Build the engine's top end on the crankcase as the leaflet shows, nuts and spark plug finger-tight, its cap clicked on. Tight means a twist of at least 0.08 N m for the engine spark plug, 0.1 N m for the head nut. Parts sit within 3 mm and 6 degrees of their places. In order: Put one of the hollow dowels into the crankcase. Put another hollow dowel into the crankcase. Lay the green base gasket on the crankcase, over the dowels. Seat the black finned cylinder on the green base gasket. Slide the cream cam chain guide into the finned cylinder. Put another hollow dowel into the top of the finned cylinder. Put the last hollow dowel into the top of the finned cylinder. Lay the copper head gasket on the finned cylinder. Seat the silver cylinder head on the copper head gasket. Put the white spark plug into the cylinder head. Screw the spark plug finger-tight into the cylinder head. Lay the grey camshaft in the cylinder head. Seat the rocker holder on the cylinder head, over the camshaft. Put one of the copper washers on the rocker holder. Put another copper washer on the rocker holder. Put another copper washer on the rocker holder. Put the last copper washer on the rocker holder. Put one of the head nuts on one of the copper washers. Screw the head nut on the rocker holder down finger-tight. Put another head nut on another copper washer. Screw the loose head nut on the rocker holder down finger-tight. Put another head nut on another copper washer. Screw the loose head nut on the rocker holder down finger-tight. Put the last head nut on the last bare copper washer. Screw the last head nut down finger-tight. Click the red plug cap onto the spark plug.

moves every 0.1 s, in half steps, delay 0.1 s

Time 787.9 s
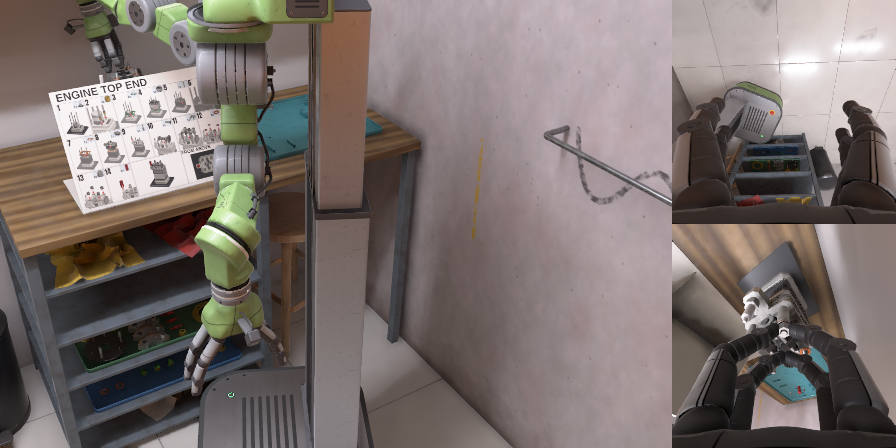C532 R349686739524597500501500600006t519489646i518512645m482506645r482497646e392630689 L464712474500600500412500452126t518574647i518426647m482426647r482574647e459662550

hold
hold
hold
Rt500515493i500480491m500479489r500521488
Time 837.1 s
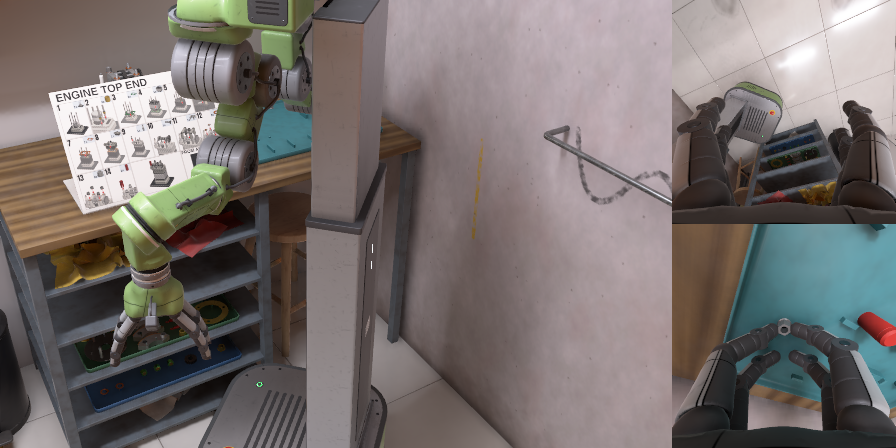C532 R512737762507599512413500549011t518487647i518514647m482512646r482488647e484679681 L431712483500600500401500485126t518574647i518426647m482426647r482574647e453662556

R498494499t500499500m500495500r500505500
R499486498m500495500r500505500
R500476500m500495500r500504500
R499478498t500506498i500493498m500494497r500506497
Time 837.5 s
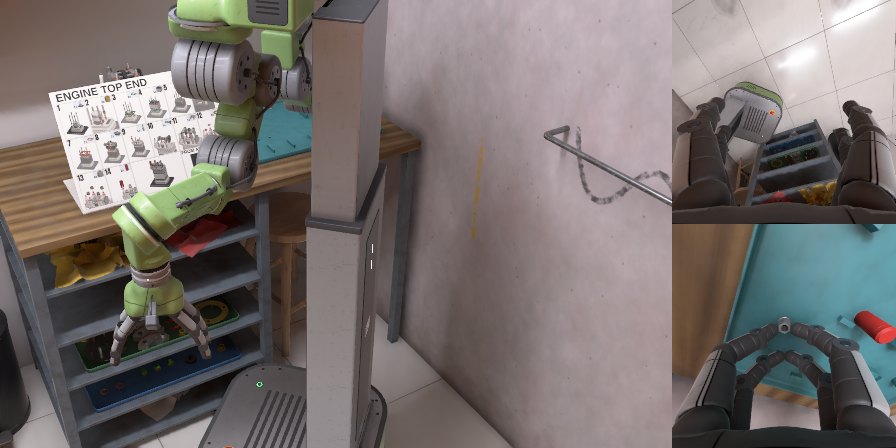C532 R511736762507599512413500549013t518487647i518515646m482508647r482493647e484679681 L431712484500600500401500485126t518574647i518426647m482426647r482574647e453662556

R499488498t500503499i500498500m500497499r500503499
Rt500505500i500496501m500497500
Rt500503501i500497501r500502500
Rt500504501
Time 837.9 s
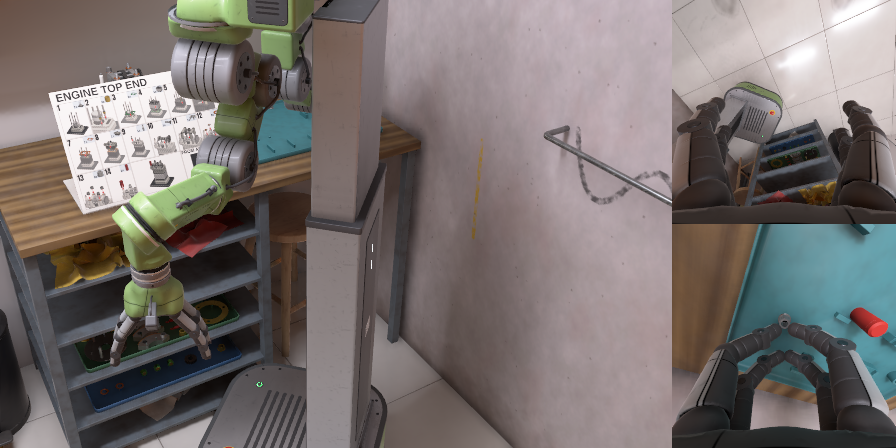C532 R511734762507599512413500549005t518491646i518512647m482507647r482493647e484678681 L431712483500600500401500485126t518574647i518426647m482426647r482574647e453662556

Rt500493500i500504500m500508499r500492499
Rt500488500i500509500m500513499r500488499
Rm500512499
hold
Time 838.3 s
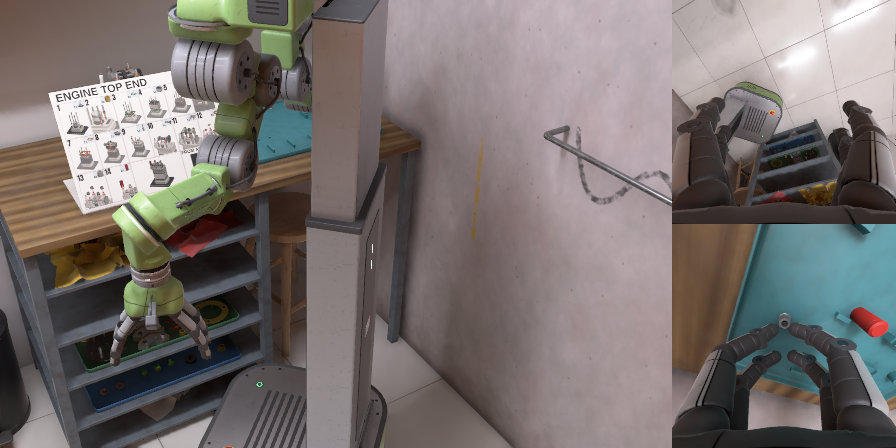C532 R511734762507599512413500549015t518485647i518515647m482514647r482486646e484678681 L431712483500600500401500485126t518574647i518426647m482426647r482574647e453662556

hold
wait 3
R499496498
R499490498
R499490498
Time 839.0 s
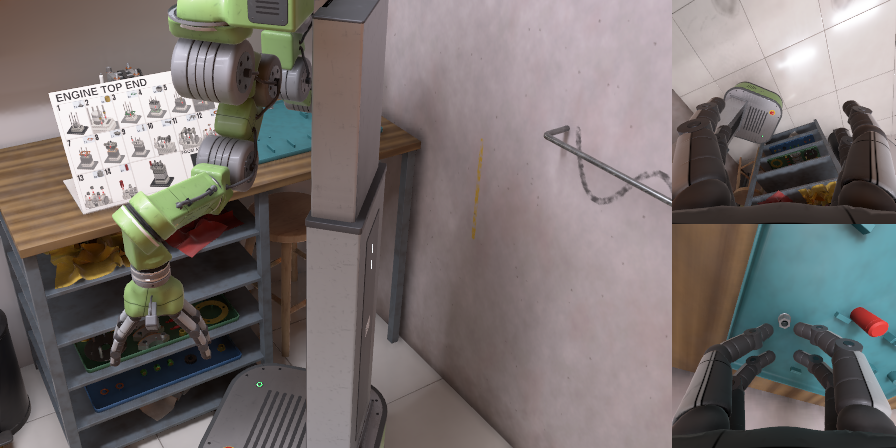C532 R511734762507599512413500549022t518481647i518519647m482519647r482481647e484678681 L431712483500600500401500485126t518574647i518426647m482426647r482574647e453662556

hold
hold
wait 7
R500508500
R498518501
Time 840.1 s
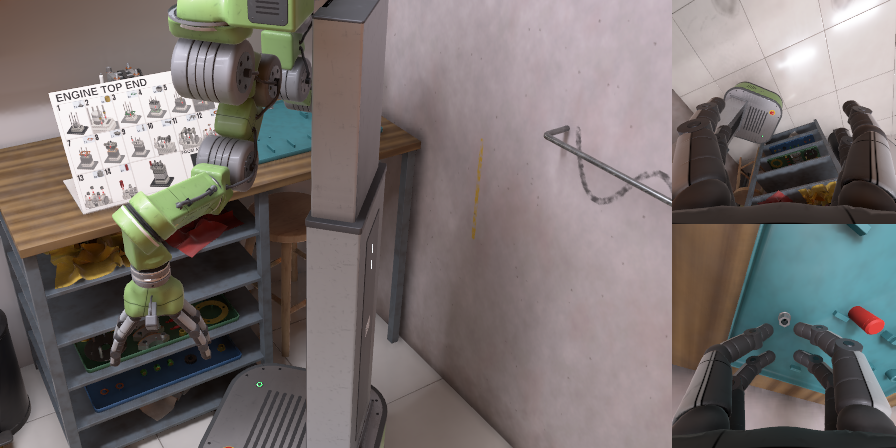C532 R511732762507599512413500549022t518481647i518519647m482519647r482481647e484678681 L431712483500600500401500485126t518574647i518426647m482426647r482574647e453662556

R498522499
R498520499
R499516498
R499510498
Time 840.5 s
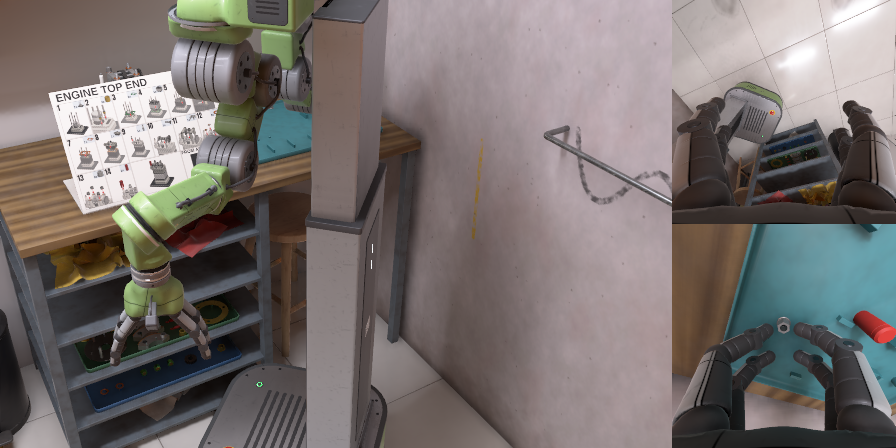C532 R511737762507599512413500549022t518481647i518519647m482519647r482481647e484679681 L431712483500600500401500485126t518574647i518426647m482426647r482574647e453662556

hold
R499506498
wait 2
Rt500505500i500496500m500495500r500505500
hold
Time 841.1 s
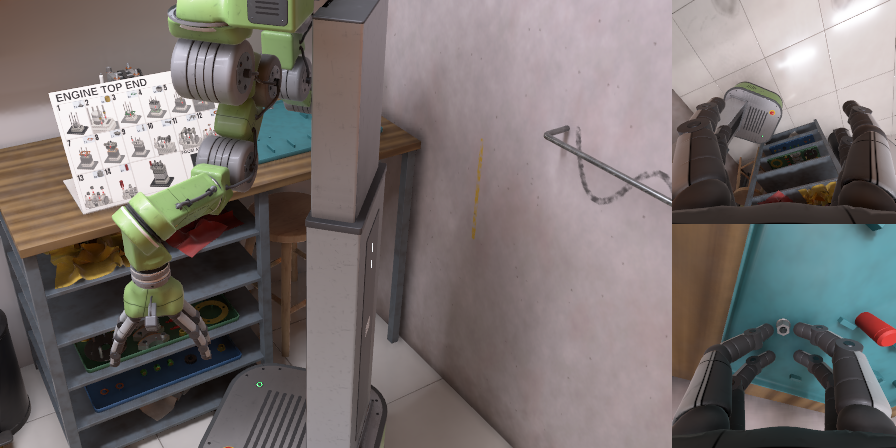C532 R511737762507599512413500549022t518481647i518519646m482519647r482481647e484679681 L431712483500600500401500485126t518574647i518426647m482426647r482574647e453662556

Ri500495500m500495500r500505500
Rt500505500i500496500m500495500r500505500
Rt500505500i500496500m500495500r500505500
Ri500496500m500495500r500505500
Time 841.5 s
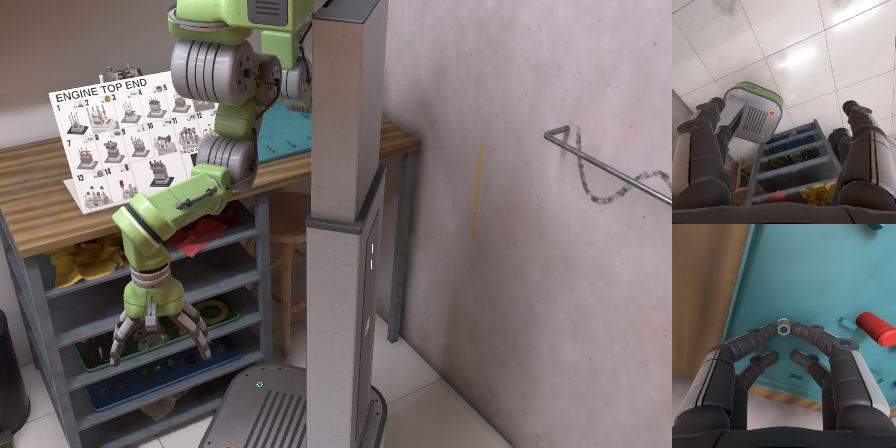C532 R511737762507599512413500549013t518486647i518514646m482514647r482486647e484679681 L431712483500600500401500485126t518574647i518426647m482426647r482574647e453662556

R499502498t500499500i500501500m500495500r500505500
R499496498m500495500r500505500
R499488498i500501500m500495500r500505500
R499478498t500507498i500492497m500494497r500506497
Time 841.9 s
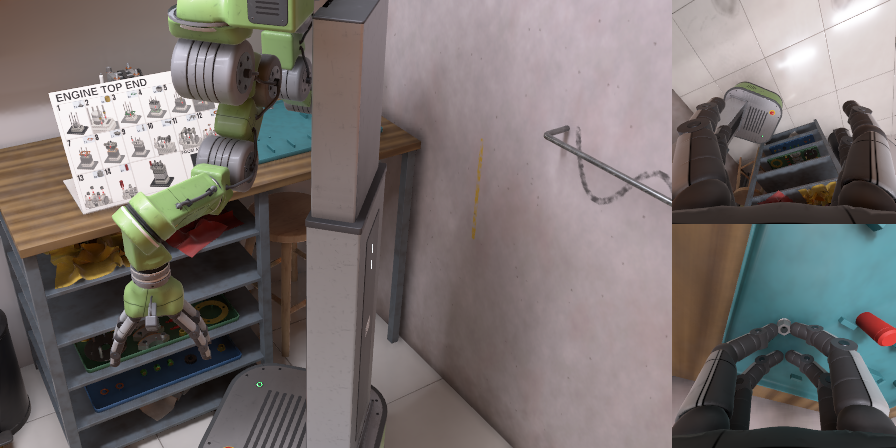C532 R511737762507599512413500549012t518486647i518515647m482508647r482492647e484679681 L431712483500600500401500485126t518574647i518426647m482426647r482574647e453662556

R499478498t500512496i500484494m500488493r500512493
Rt500502500i500499500m500497499r500503499
Rt500502501i500500502
Ri500501503m500498501r500502501
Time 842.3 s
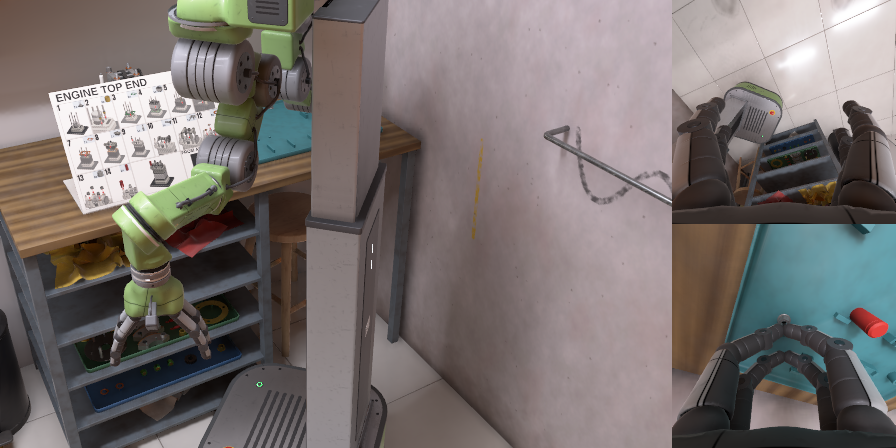C532 R511734762507599512413500549000t518493645i518507644m482506646r482494646e484678681 L431712483500600500401500485126t518574647i518426647m482426647r482574647e453662556

Rt500503501i500498501
Rt500492500i500505500m500508499r500492499
Rt500487500i500510500m500512499r500488499
Ri500510500
